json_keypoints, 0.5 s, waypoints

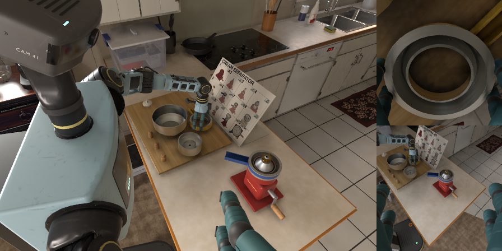R 309 -296 661, 40 75 -53, 89 -45 4, 112, tips 19 -66 131, 19 66 131, -19 66 131, -19 -66 131. L 457 521 42, 0 -1 -100, 53 85 -1, 112, tips 19 68 129, 19 -67 129, -19 -65 130, -19 67 129. Base. Camera 198 -347 864, 15 71 -69, 98 -21 0
{"right": {"points": [261.2, -385.9, 724.0, 250.5, -266.6, 657.8, 368.1, -325.7, 663.2], "thumb": [18.6, -65.8, 131.2], "index": [18.6, 65.7, 131.2], "middle": [-18.6, 65.7, 131.2], "ring": [-18.6, -65.7, 131.2]}, "left": {"points": [457.2, 521.9, 161.6, 491.6, 576.9, 41.0, 421.9, 465.1, 42.1], "thumb": [18.6, 67.7, 128.7], "index": [18.6, -66.9, 129.1], "middle": [-18.6, -65.0, 129.7], "ring": [-18.6, 66.8, 129.0]}, "base": [0.0, 0.0, 0.000]}

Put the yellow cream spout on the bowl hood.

{"right": {"points": [261.0, -386.1, 723.9, 250.3, -266.6, 657.9, 367.8, -325.7, 663.2]}, "left": {"points": [456.7, 522.0, 159.3, 491.3, 577.5, 39.1, 421.7, 465.7, 39.6], "thumb": [18.6, 59.5, 130.9], "index": [18.6, -68.9, 130.0], "middle": [-18.6, -68.9, 129.6], "ring": [-18.6, 70.0, 129.0]}, "base": [0.1, -0.1, 0.000]}
